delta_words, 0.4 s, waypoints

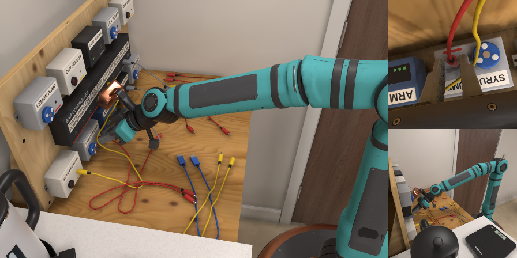R -261 682 774, -79 60 15, -19 0 -98, 20. Camera 738, -1 65 76, 100 1 0

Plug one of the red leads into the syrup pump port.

R right 5 up 5 near 2 tipright 1 open 1
